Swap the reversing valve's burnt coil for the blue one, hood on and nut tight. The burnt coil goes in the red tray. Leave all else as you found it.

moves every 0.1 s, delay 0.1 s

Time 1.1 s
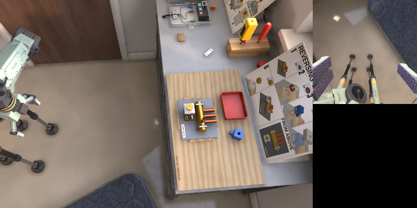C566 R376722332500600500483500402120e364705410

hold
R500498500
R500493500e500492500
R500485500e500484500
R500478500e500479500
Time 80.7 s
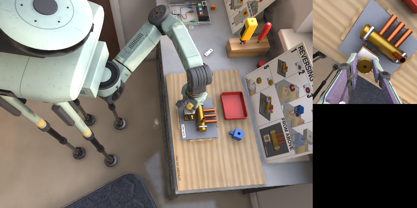C566 R534736352501600499566499425028e504700435

hold
hold
hold
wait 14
R500500500500498500500
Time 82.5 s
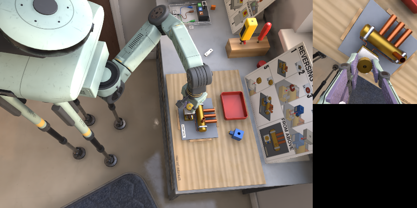C566 R534736352501600499566499425027e505700435

R500500500500492500500
R500500500500487500500
R500500500500484500500
R500500500500484500500
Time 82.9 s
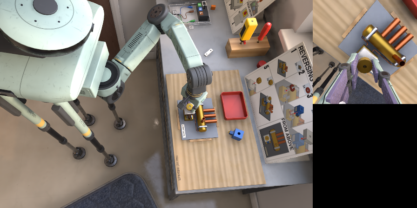C566 R534736352501600499573499432027e504699435

R500500500500484500500
R500500500500484500500
R500500500500484500500
R500500500500484500500
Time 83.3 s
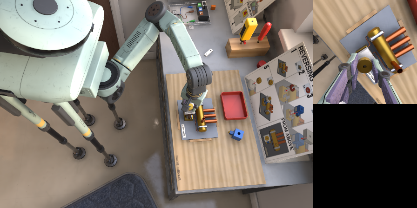C566 R534736352501600499588499453027e502695435

R500500500500484500500
R500500500500484500500
R500500500499484500500
R500500500499484501500
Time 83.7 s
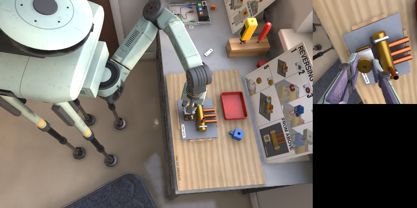C566 R534736352501600500596499472027e499692435

R500500500500484501500
R500500500500484500500
R500500500500485500500
R500500500500491500500
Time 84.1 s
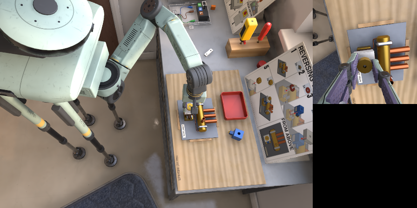C566 R534736352501600499600499497027e497688435

hold
hold
R500500500500500500515
hold
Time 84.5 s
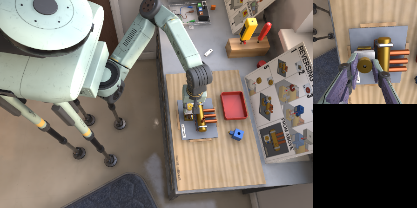C566 R534736352501600499600499503027e496687434

hold
hold
hold
hold
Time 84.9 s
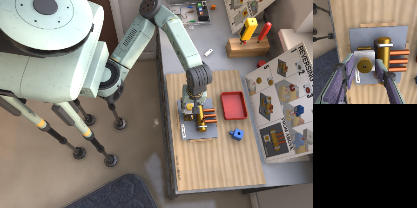C566 R534736352501600499600499503042e496687434

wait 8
R500500500500503500500
R500500500500514500500
R500500500500526500500
R500500500500531500500
R500500500500533500500
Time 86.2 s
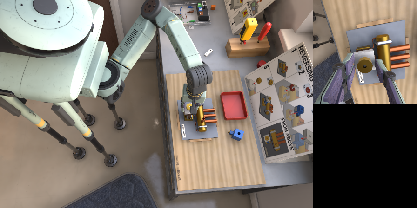C566 R534736352501600499599499484042e498690435

R500500500501532500500
R500500500501532499500
R500500500500532499500
R500501500500532500500
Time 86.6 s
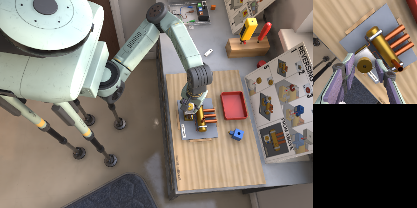C566 R534736352501600499581499441042e503698435

R500500500500532500500
R500500499500532500500
R500500500501532500500
R500500500501532500500
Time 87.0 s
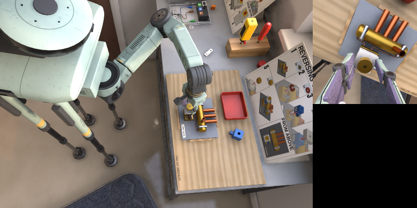C566 R534736352500600498546498411042e507705434

R500500500500532500500
R500501500500533499500
R500500500500532499500
R500500499501532500500
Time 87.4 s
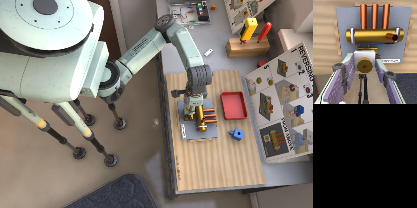C566 R534736352501600499501499400042e511712433

R500500499501532500500
R500500500500528500500
R500500500500517500500
R500500500500506500500
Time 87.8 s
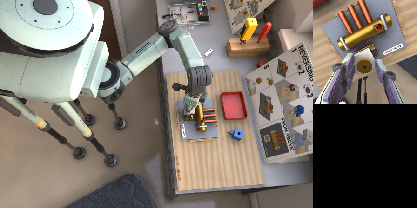C566 R534736352501600499461499408042e515718430

hold
R500500501500500500500
hold
hold
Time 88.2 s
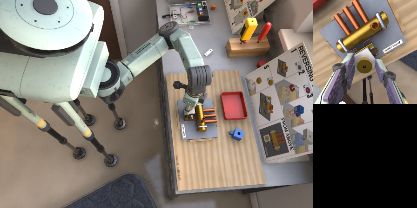C566 R534736352500600499452499412042e515718430

hold
R500500500500500500460
R500500500500500500460
R500500500500500500460
hold
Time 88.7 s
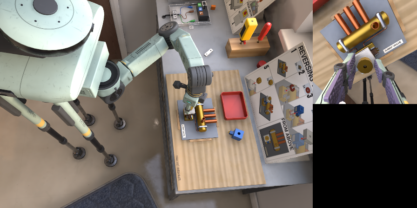C566 R534736352500600499452499412036e515718430

hold
hold
R500500500
hold
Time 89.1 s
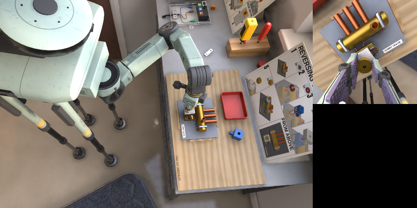C566 R534736352500600499452499412027e515718430

hold
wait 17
R500500500500496500500
R500500500500483500500
R500500500500469500500
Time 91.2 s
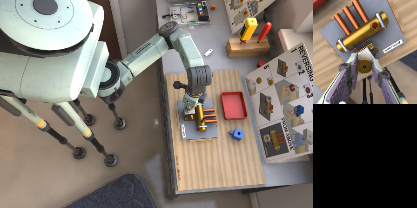C566 R534736352500600499454499411027e515718430

R500500500500462500500
R500500500500462500500
R500500500500462501500
R500500500500462501500
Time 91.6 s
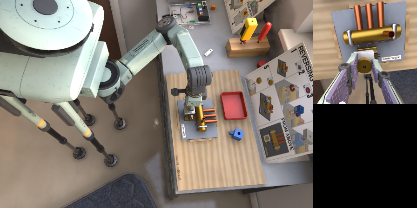C566 R534736352501600499494499400027e512712432

R500500500500462500500
R500500501500461500500
R500500500499462500500
R500500500499462500500
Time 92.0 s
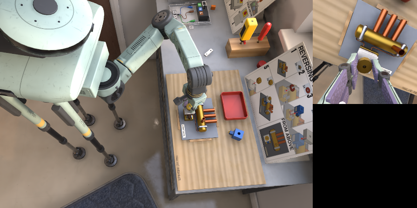C566 R534736352501600500548499412027e507705434

R500500500499461500500
R500500500499461500500
R500500500499462500500
R500500500499461500500
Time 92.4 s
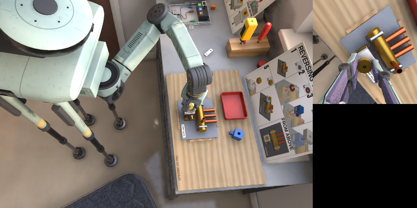C566 R534736352501600500590499457027e503697435

R500500500499465500500
R500500500500479500500
hold
hold
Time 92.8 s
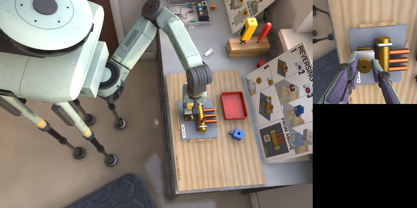C566 R534736352501600499600499501027e498690435

R500500500500500500500
hold
hold
R500499500
hold
R500500500
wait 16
R500500500500500500515
hold
hold
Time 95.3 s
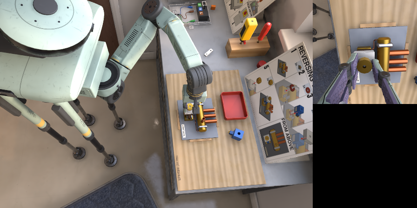C566 R534736352501600499600499503030e498690435

hold
hold
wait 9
R500500500500503500500
R500500500500514500500
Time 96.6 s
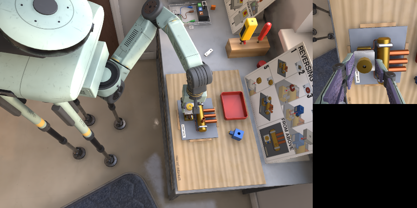C566 R534736352501600499600499503042e498690435

R500500500500526500500
R500500500500531500500
R500500500500532500500
R499500500500532499500
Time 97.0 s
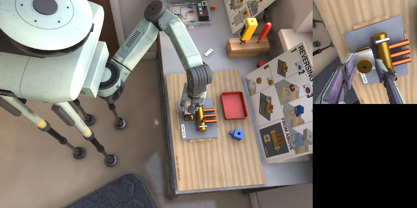C566 R534736353501600499596499473042e501695435

R499500500501532499500
R500500499501532500500
R500500499501532500500
R500501500500528500500
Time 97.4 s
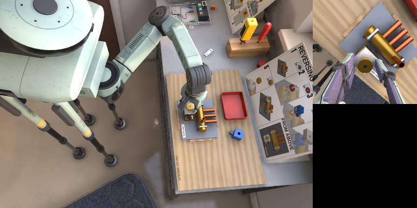C566 R534736352501600499573499432042e506702434

R500500500500518500500
R501500500500507500500
hold
hold
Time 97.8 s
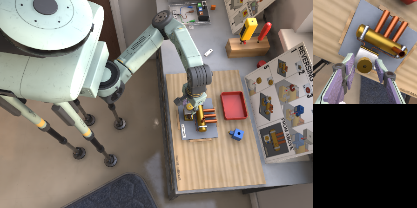C566 R534736352501600499552499415042e508706434

R499500500
hold
hold
R500500500500500500460
R500500500500500500460
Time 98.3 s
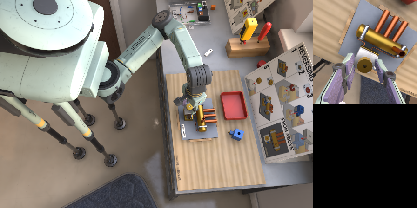C566 R534736352501600499552499415042e508706434

R500500500500500500460
R500500500500500500463
hold
hold
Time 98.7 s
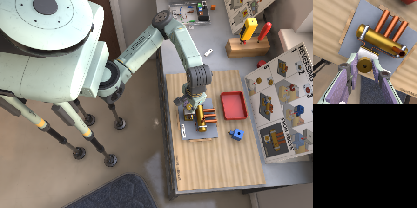C566 R534736352501600499552499415028e508706434

hold
hold
hold
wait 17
R500500500500497500500
